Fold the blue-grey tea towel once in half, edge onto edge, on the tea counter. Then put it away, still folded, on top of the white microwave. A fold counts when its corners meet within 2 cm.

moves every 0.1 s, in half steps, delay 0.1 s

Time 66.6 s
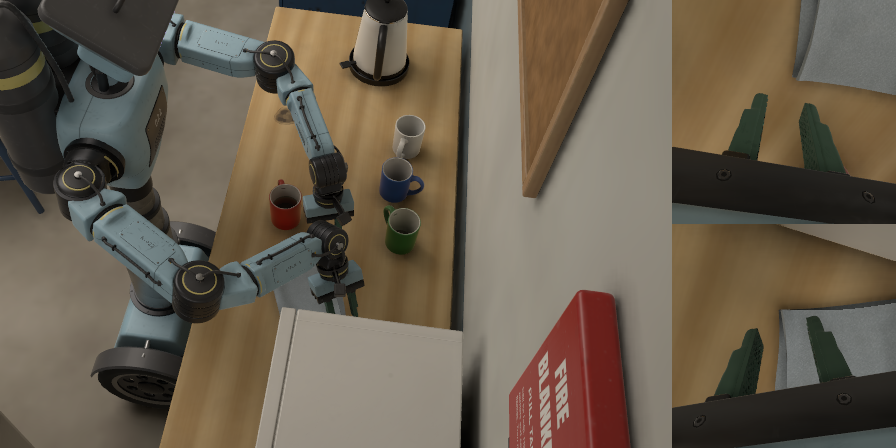C556 R524875436525588460413502451040e452814416 L516871491505599485402502479030e482807563

R458496560489422493500e457494456 L491454606
R455500565491422491500e458496459 L489458611500502502500
R450504572493422491500e458498463 L490462615
R448506574495422491500 L490462615
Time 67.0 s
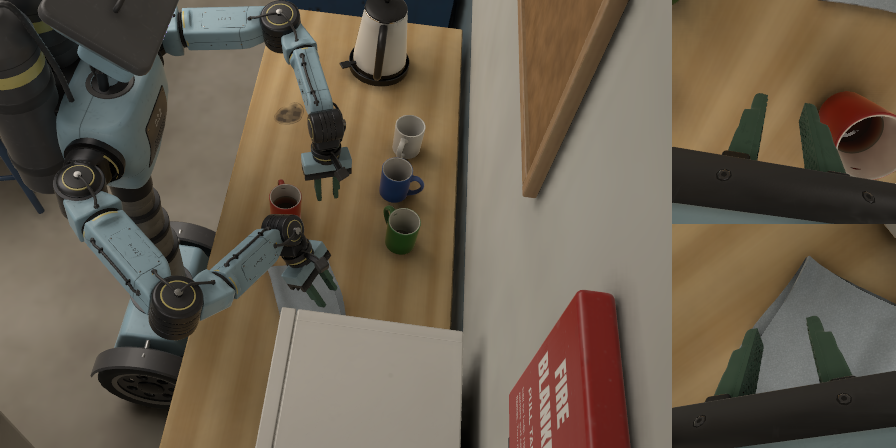C556 R514874449550583476456501410040e443812406 L514862514505599484402502480030e484798588

R448508574497428490500 L492462614500502500500
R450508572499434490500 L490464617
R455508565499444492500 L490464618
R463508554499456494500 L490466618502502502500e453486596
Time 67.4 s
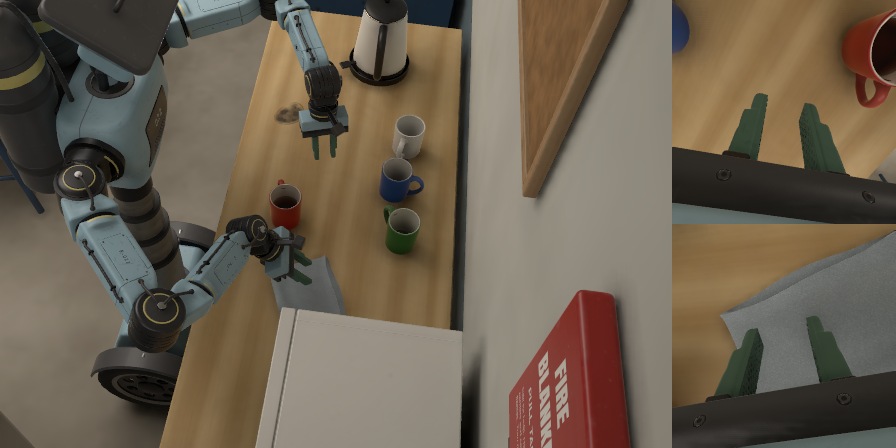C556 R503875465561579505508500400040e435813400 L512853539505599484402502481030e479795613

R478504531500476498500e495496497 L492468612e450486586
R493502509502492500500 L492470604e450494576
L495476579e459498556
L495486553e473500534
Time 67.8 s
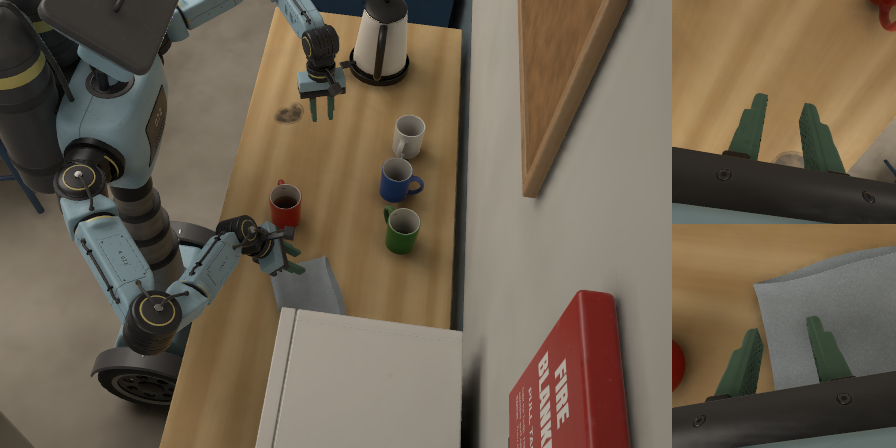C556 R499876471561578515524500403040e433813399 L510847563505599484402502481030e468792633

L498492527
hold
hold
hold
hold
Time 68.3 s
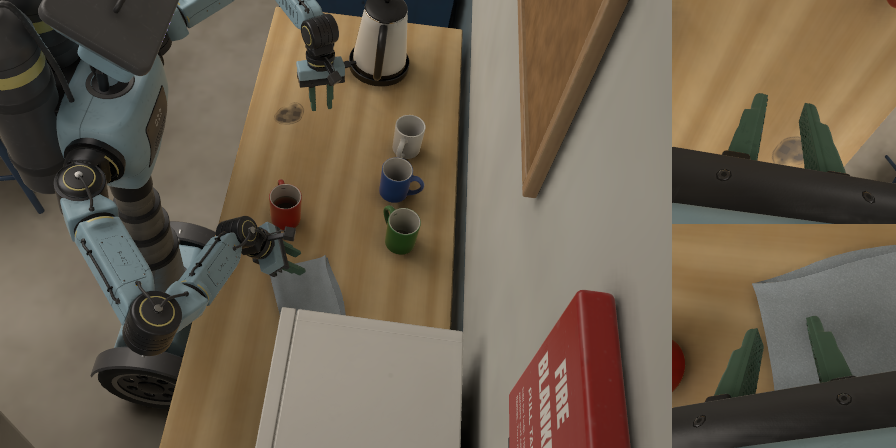C556 R499876471561578515524500403040e433814399 L510845568505599484402502481030e464792638

R503520493
R507542489
R507548489
R503540495
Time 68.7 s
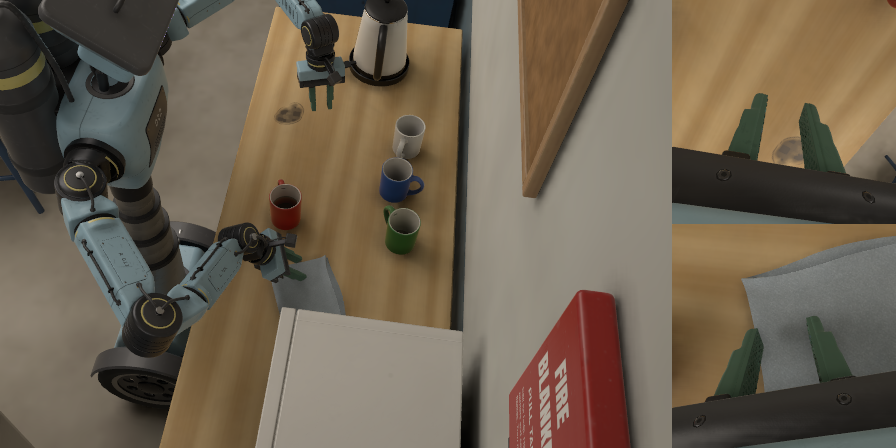C556 R500882470561578515524500403040e432816399 L510845568505599485402502481030e464792637

R502522498
hold
hold
hold
R499506496498500500492
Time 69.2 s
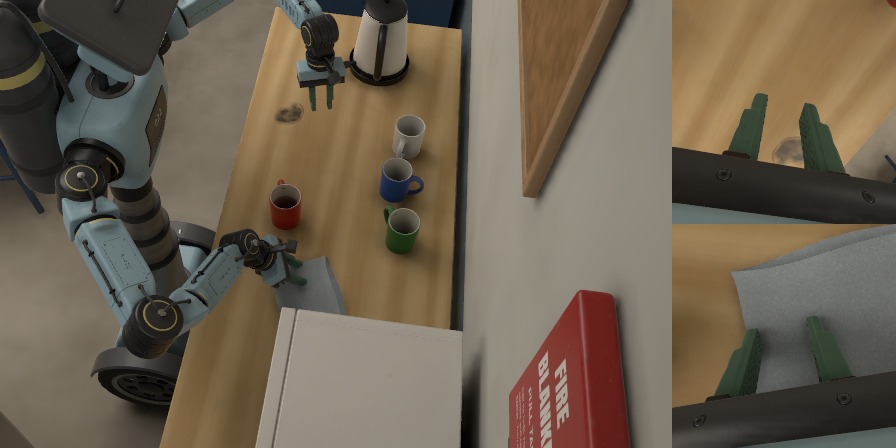C556 R500886469561578515524500403040e432819399 L510845568505599484402502481030e464792637

R501506492498500500490
R501506490500502502490
R503506490500502502490
R503506490500500500493
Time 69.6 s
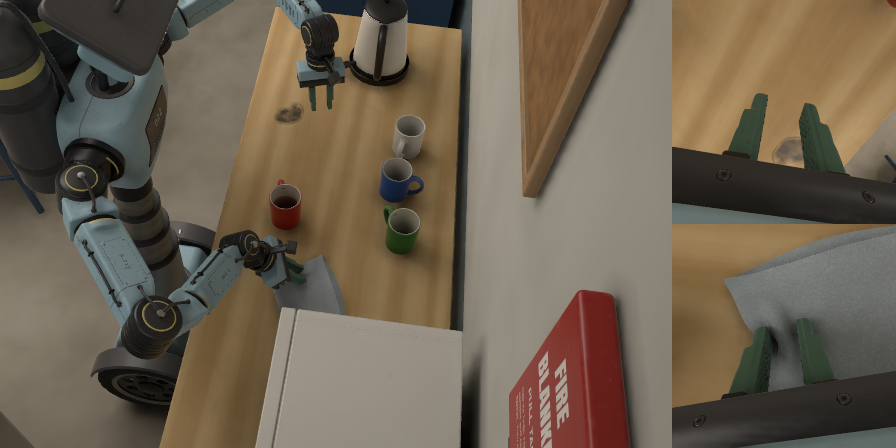C556 R500886469562577515524499403024e432819399 L510845568505599484402502481030e464792637

R503506490498500500490
R501506490
R501506492500500502494
R501506490500500502494
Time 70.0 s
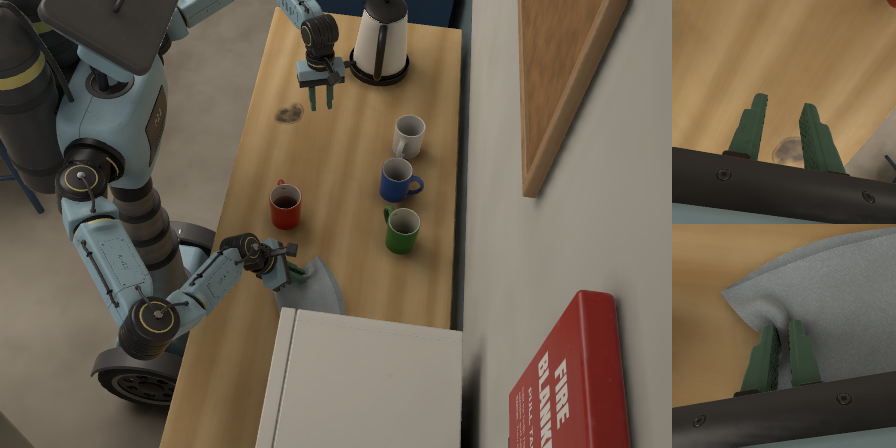C556 R501886467562577515524499403011e431818398 L510845568505599484402502481030e464792637

R501506490
hold
hold
hold
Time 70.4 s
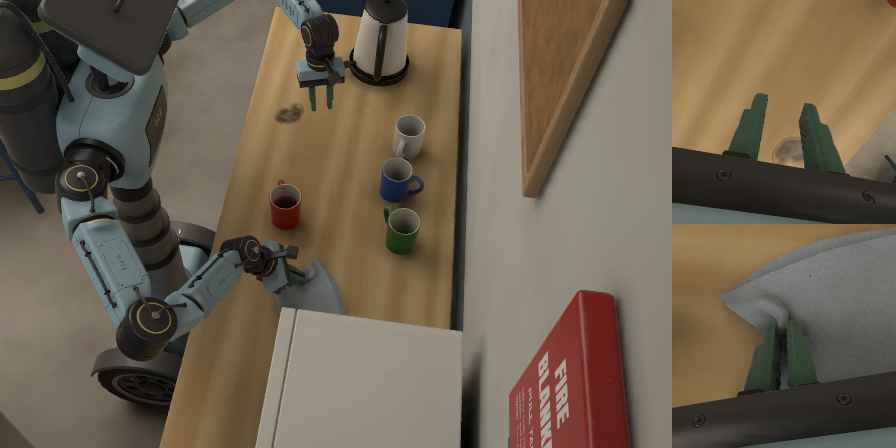C556 R501886465562577515524500403008e430818398 L510845568505599484402502481030e464792637

R501492492e502486500
R502474488
R504460487
R504450487500502500500
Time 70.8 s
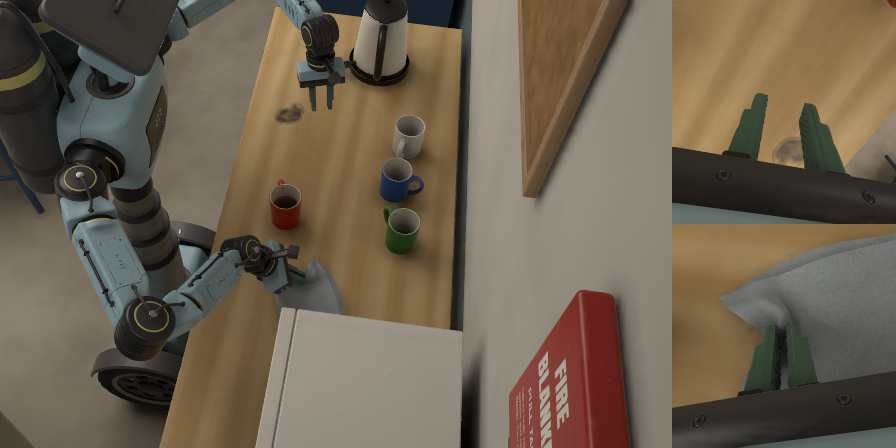C556 R501882464561578515524500403008e429815397 L510845568504599485402502481030e464792637

R504444487
R502440488
R502436488500502500500
R504432487
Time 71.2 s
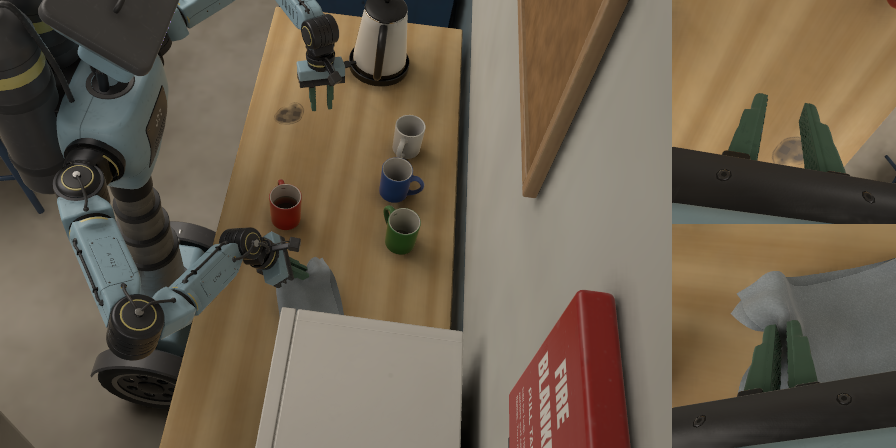C556 R502870461561578514523500403008e426810395 L510845568504599484402502481030e464792637

R504428487e487464494 Le500498500
R504422487500502500500e490462497
R502418488500504500500e487464496
R503416490
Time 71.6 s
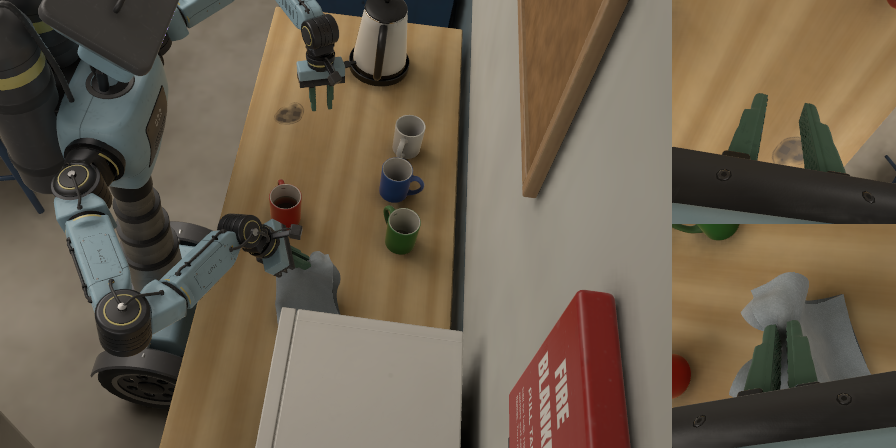C556 R503853458562578513521500402008e423802393 L510845568504599485402502481030e464792637

R505412489500502500500
R504408487500504500500
R505404489
R503402490500504500500
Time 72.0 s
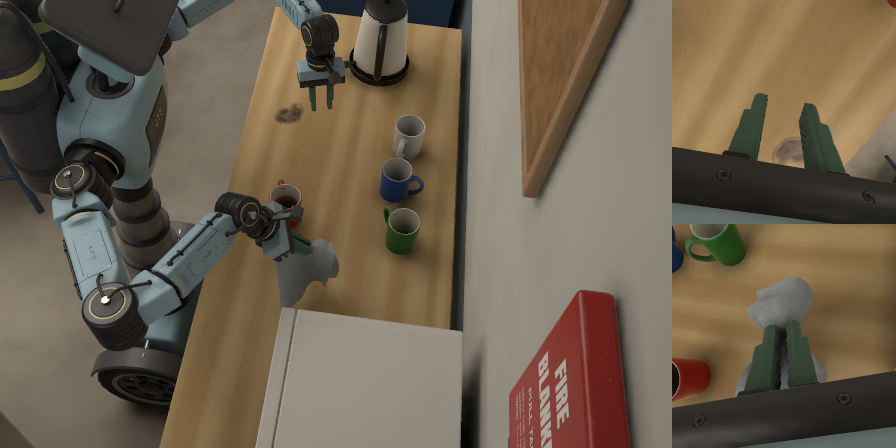C556 R504833456562578512519500402008e421796393 L510845568504599485402502481030e464792637

R502398488502504500500e499460508
R502396486502504500500e497456508
R503394479500508500500
R504396471500510502500
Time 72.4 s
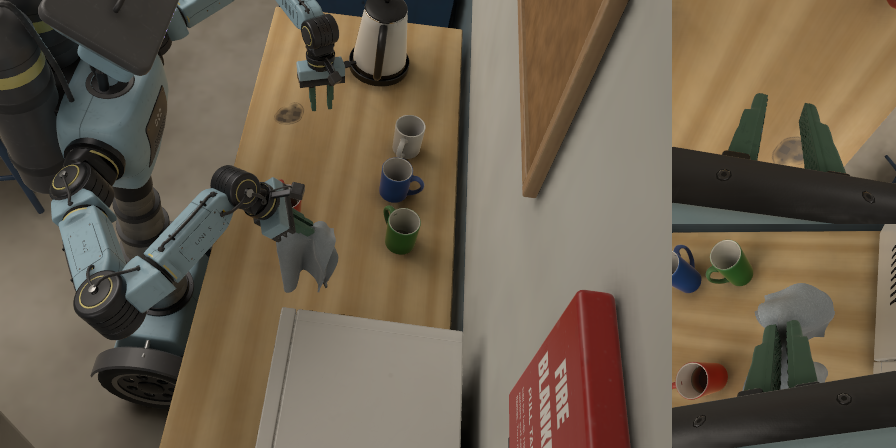C556 R504810452562577511516501401007e420787394 L510845568505599485402502481030e464792637

R504396459502512500500
R501398447502516500500
R501404433504522499500
R501412419504526499500e489470508
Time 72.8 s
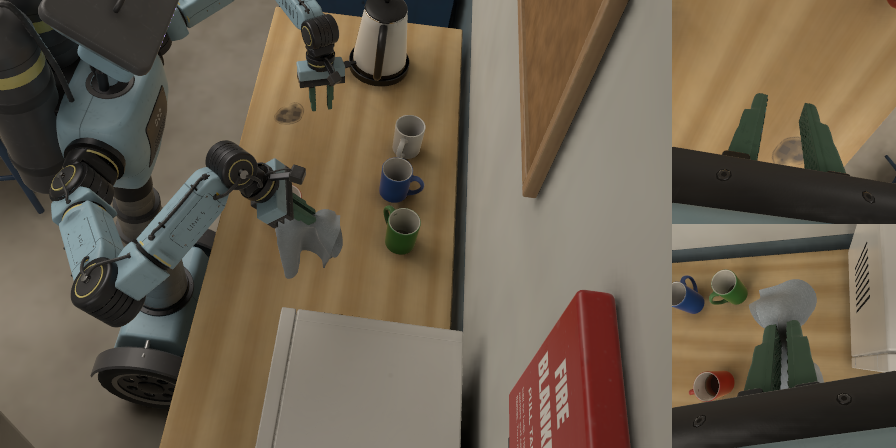C556 R505788442563578505506502400007e420780396 L510845568505599485402502481030e464792637

R501424407504528499500e487472506
R499434395504530497500
R498448387504534497500
R499460381504536497500
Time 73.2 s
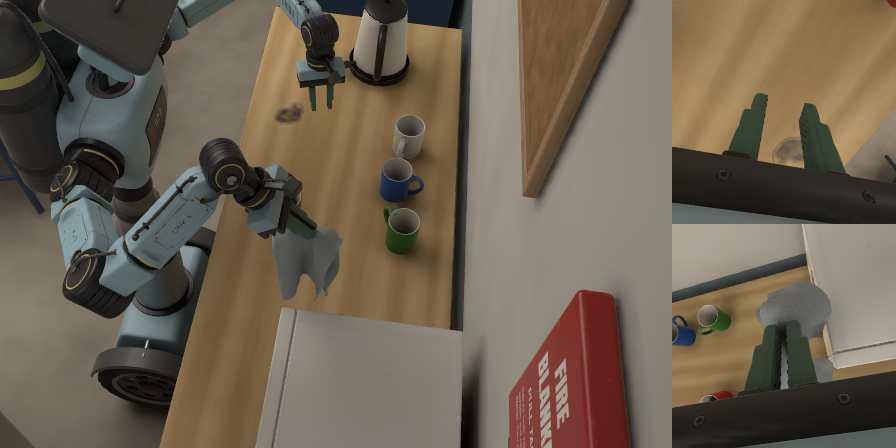C556 R505771421563577495484506401007e418775397 L510845568505599484402502481030e464792637

R499472377504536497500
R499480375504538497500e490496499
R499486375503538495500e494492501
R499490377503538495500e501492504
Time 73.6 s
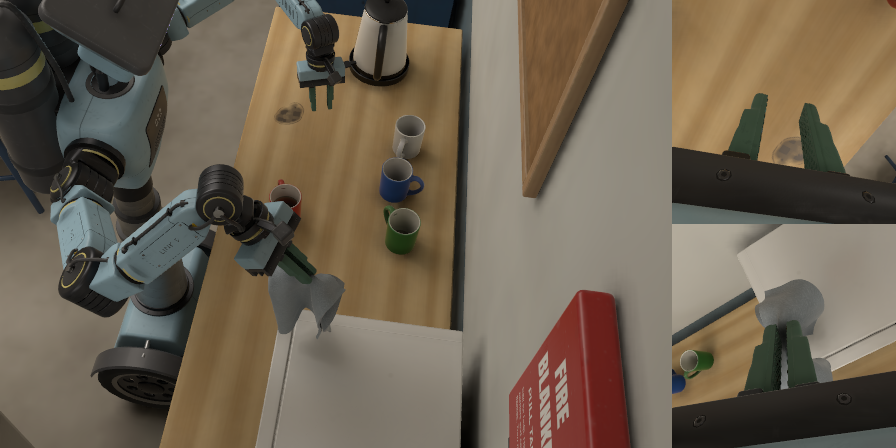C556 R505765394561577480458510410007e416773397 L510845568505599485402502481030e464792637

R499494377503538495500e509492507
R499496379503536495500e516490512
R501502381501536496500e523488517
R504506386501536496500e531486522
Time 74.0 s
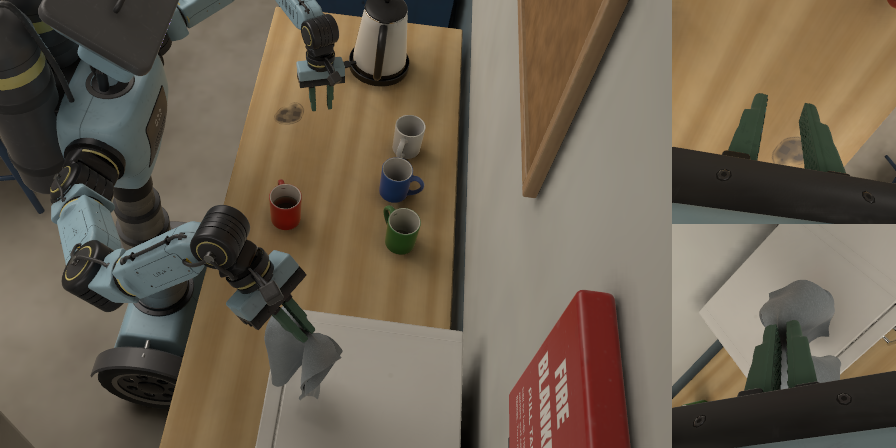C556 R504764367556576467436515425007e418771399 L510845568505599485402502481030e464792637

R508524398501532496500e533494520
R511542418499526496500
R521558461498516498500
R531566504498506498500
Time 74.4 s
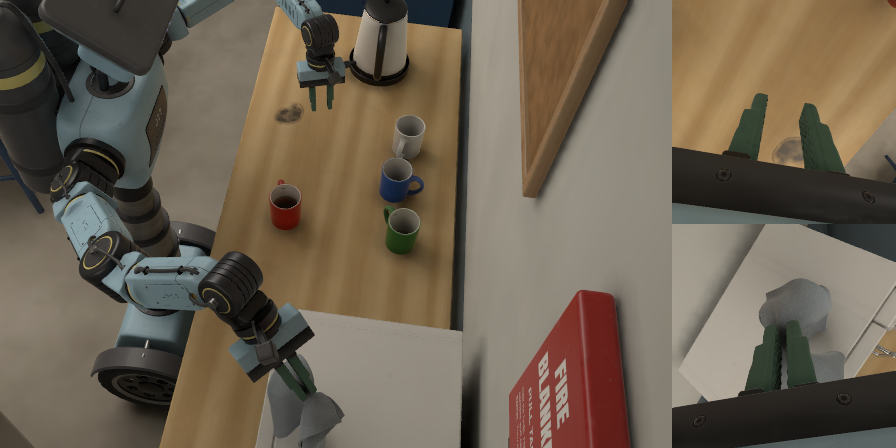C556 R506771348550575457422518440007e425770403 L510845568504599485402502481030e464792637

R536564523500502498500
R538558529
R543552530
R541548533502500498500
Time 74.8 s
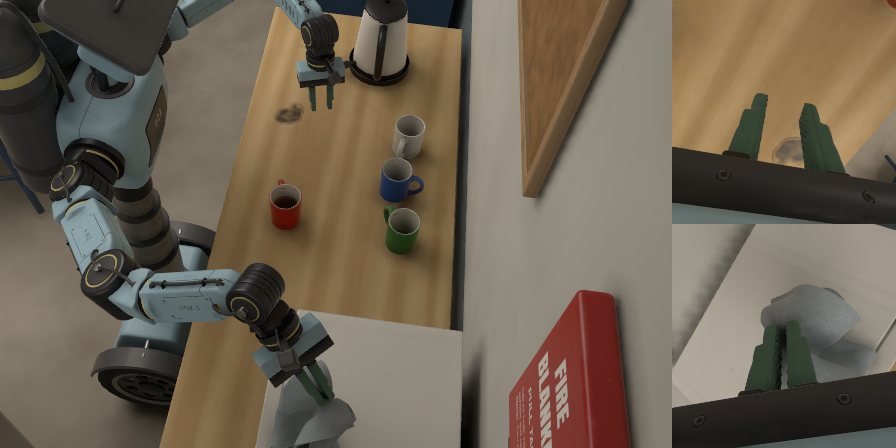C556 R514784353550575456421518441007e424778399 L510845568505599485402502481030e464792637

R541544533
R541542531
R543540532502500500500
R543540532502500498500e520506509
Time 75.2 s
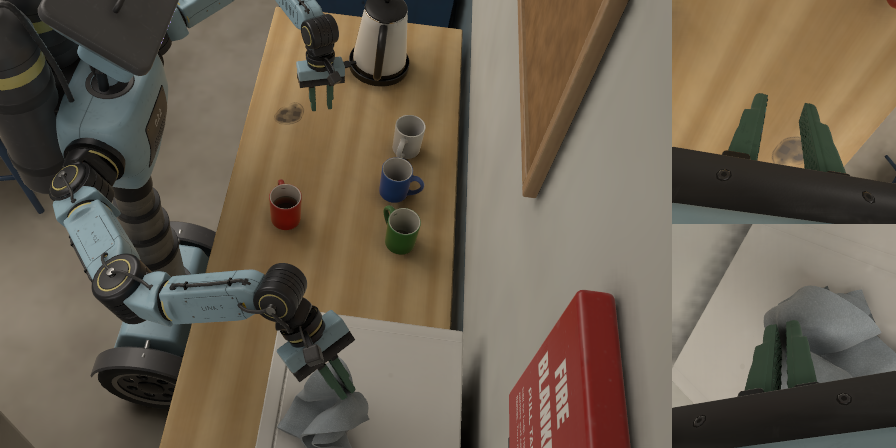C556 R523794360550575457421519441007e428782399 L510845568505599485402502481030e464792637

R541540531502500498500
R539538531
R538538529502500500500
R538538529502500498500
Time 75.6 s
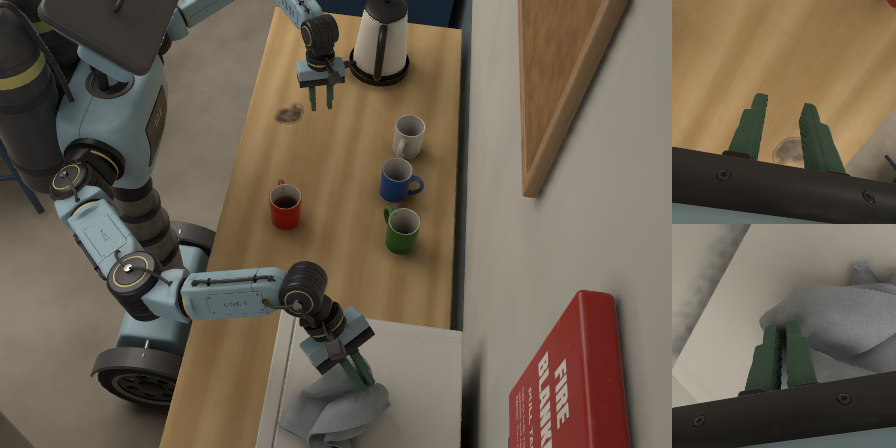C556 R532803367551575458421520442007e433784402 L510845568505599485402502481030e464792637

R536538527502500498500
R534536527
R532534524
R529532522
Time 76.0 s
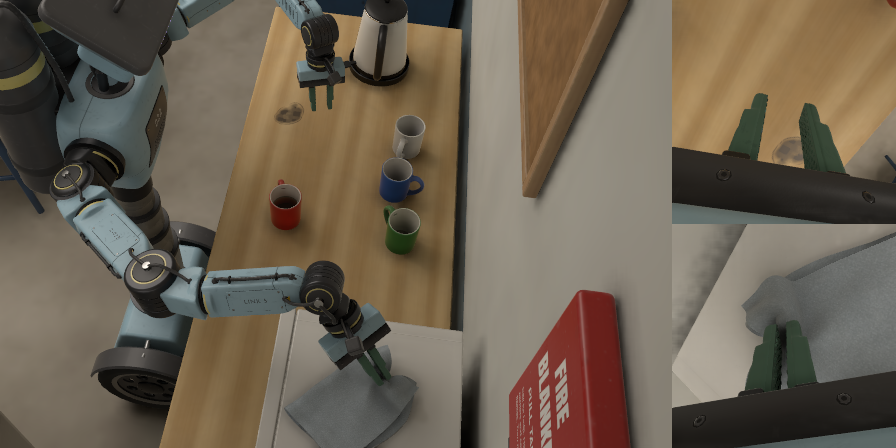C556 R540811373552575458422522442007e439787405 L510845568505599485402502481030e464792637

R525528519
R520522515502500498500
R512514510
R505504505500500500509
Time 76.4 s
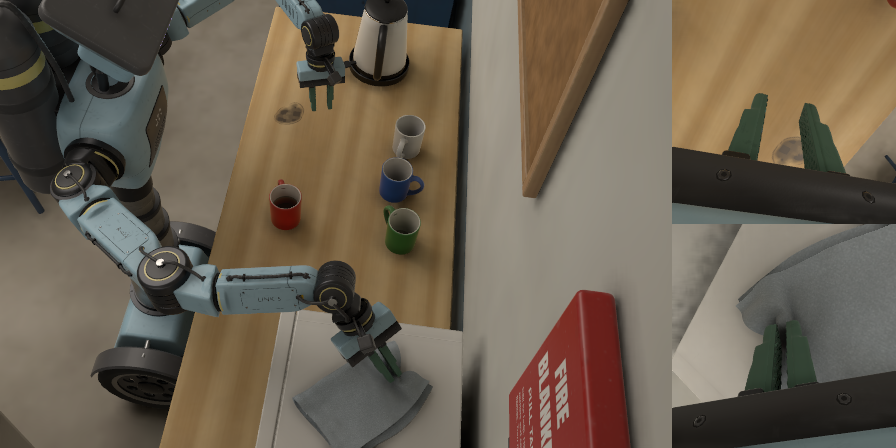C556 R545817376552575459422523442007e443790408 L510845568505599485402502481030e464792637

R509498507
R514498510500500500516
R516498512
R516496512500500500516
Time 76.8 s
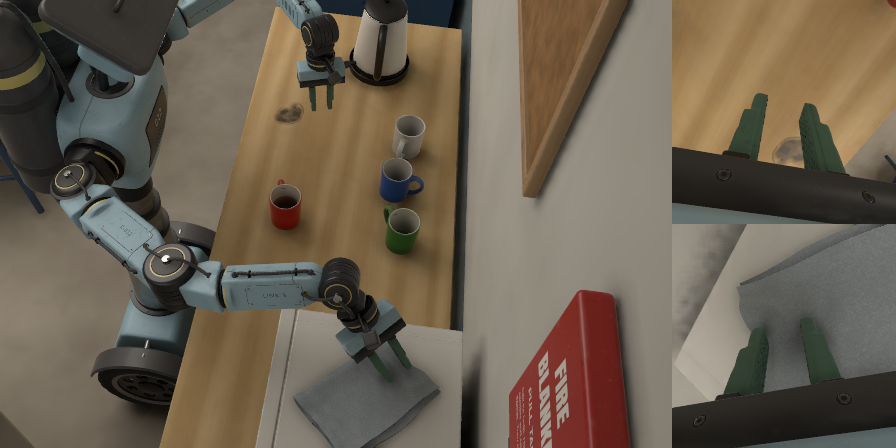C556 R547817378552575459422522442031e445790410 L510845568505599485402502481030e464792637

R516496512
R518494512500500500487
R519476507502500498500
R518462501503500495485
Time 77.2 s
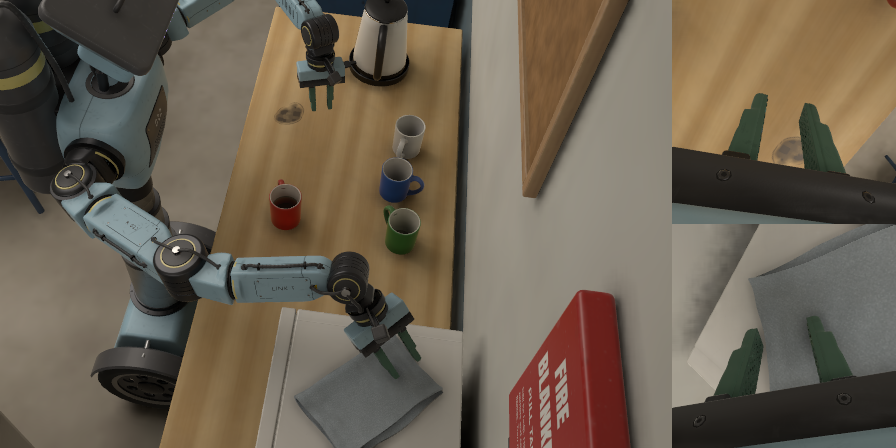C556 R551815381552575459422523442033e449789415 L510845568505599485402502481030e464792637

R518480497505500493500
R516508496503500493500
R512530496501500496500
R506534499
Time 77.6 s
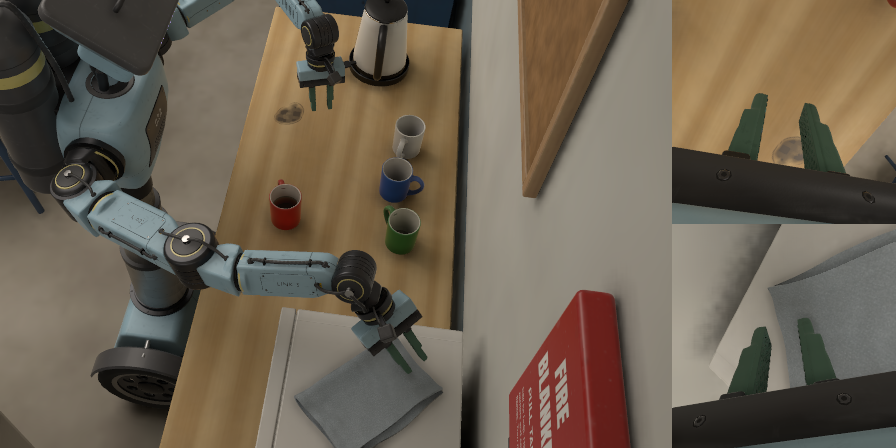C556 R554813380555574461423528443025e453788420 L510845568505599485402502481030e464792637

R502522502
hold
hold
hold
R491478495
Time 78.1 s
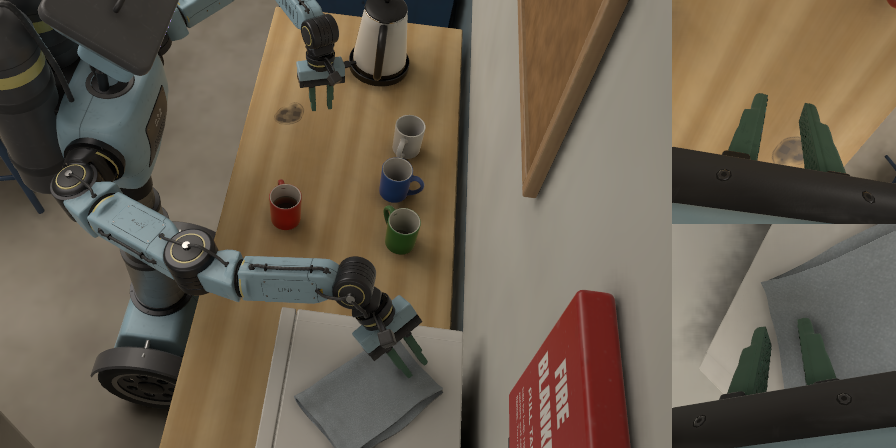C556 R555817381556573461423528443025e453791419 L510845568505599484402502481030e464792637

R481454493500500500506
R467440495498500502500e473464480
R455436498498500502508
R440436502499500504500
